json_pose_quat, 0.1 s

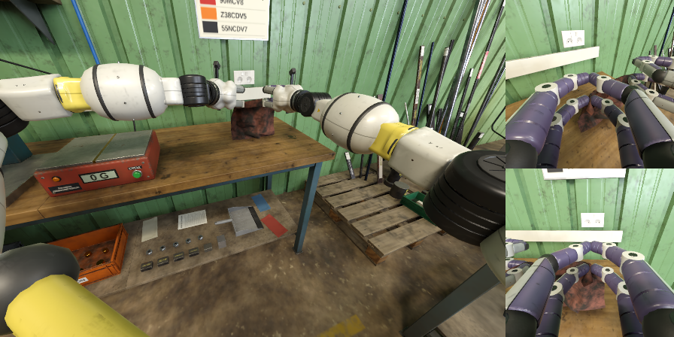R 1092 346 1101, 68 73 -5, 73 -68 0, 0, tips 29 -7 235, 29 11 236, -29 12 236, -29 -12 236. L 974 489 1098, 97 12 -21, 12 -99 0, 0, tips 29 7 235, 29 -11 236, -29 -12 235, -29 12 235. Camera 169 36 1260, 78 34 -53, 40 -91 0
{"right": {"position": [1.092, 0.346, 1.101], "rotation": [0.274, -0.663, -0.290, -0.633], "gripper": 0.000, "thumb": [0.029, -0.007, 0.235], "index": [0.029, 0.011, 0.236], "middle": [-0.029, 0.012, 0.236], "ring": [-0.029, -0.012, 0.236]}, "left": {"position": [0.974, 0.489, 1.098], "rotation": [0.039, -0.777, -0.048, -0.627], "gripper": 0.000, "thumb": [0.029, 0.007, 0.235], "index": [0.029, -0.011, 0.236], "middle": [-0.029, -0.012, 0.235], "ring": [-0.029, 0.012, 0.235]}}

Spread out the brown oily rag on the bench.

{"right": {"position": [1.094, 0.345, 1.087], "rotation": [0.283, -0.656, -0.299, -0.633], "thumb": [0.029, 0.020, 0.221], "index": [0.029, -0.029, 0.213], "middle": [-0.029, -0.026, 0.214], "ring": [-0.029, 0.028, 0.214]}, "left": {"position": [0.974, 0.489, 1.085], "rotation": [0.039, -0.777, -0.047, -0.627], "thumb": [0.029, -0.020, 0.221], "index": [0.029, 0.028, 0.214], "middle": [-0.029, 0.026, 0.214], "ring": [-0.029, -0.027, 0.215]}}
